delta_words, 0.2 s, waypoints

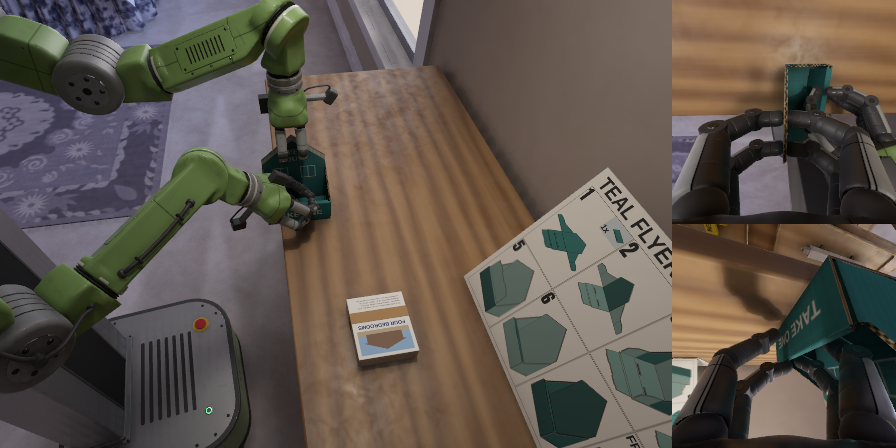R -49 621 541, 61 71 36, -47 -3 88, 27, tips 18 -11 147, 18 32 149, -18 20 147, -18 2 137. L -79 544 617, 2 100 -4, 15 -4 -99, 0, tips 19 8 129, 18 -7 128, -18 -7 128, -18 9 127. Base. Camera 1406, 1 78 63, 100 -1 0

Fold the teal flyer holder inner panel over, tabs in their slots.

R left 6 down 26 near 8 tipnear 2 tipleft 2 close 17t500505500i500493498m500494500r500489510 L left 4 down 12 away 8 tipleft 1t500485491i500519486m500519486r500480488 B500500500
